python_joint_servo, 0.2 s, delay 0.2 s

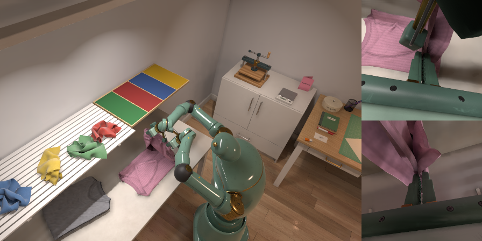R joints 114 50 -85 114 102 -124 -44, 594 -288 1031, 59 -34 -74, 56 83 6, 5. L joints 134 -11 -95 93 105 -83 100, 453 -195 1033, 54 -29 -79, -55 -83 -7, 4. Torso joints 214. Base. Camera 444 860 2302, -3 -71 -70, -100 -3 8
right.servo_j([1.996, 0.871, -1.486, 1.982, 1.773, -2.168, -0.766])
right.gripper.move(0.005)
left.servo_j([2.339, -0.200, -1.651, 1.626, 1.832, -1.451, 1.745])
left.gripper.move(0.004)
torso.move(0.214)
base.move(0.000, 0.000, 0.000)

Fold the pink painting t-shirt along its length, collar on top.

right.servo_j([1.967, 0.737, -1.547, 1.915, 1.728, -2.202, -0.694])
right.gripper.move(0.004)
left.servo_j([2.269, -0.064, -1.697, 1.783, 1.676, -1.371, 1.796])
left.gripper.move(0.003)
